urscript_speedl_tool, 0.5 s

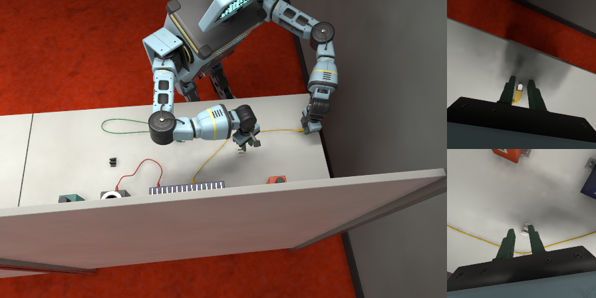R 134 1239 551, 12 98 -14, -75 0 -66, 28. L 428 1329 680, 0 100 0, 21 0 -98, 26. Base. Camera 1341, 2 92 40, 100 -3 0

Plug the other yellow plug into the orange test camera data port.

speedl(in_tool([0.000, 0.000, 0.000, 0.00, 0.00, 0.00]), a=5) # right
rq_move(191) # right
speedl(in_tool([0.000, -0.001, 0.001, 0.00, 0.00, 0.00]), a=5) # left
rq_move(248) # left
set_base([0.000, 0.000, 0.000])
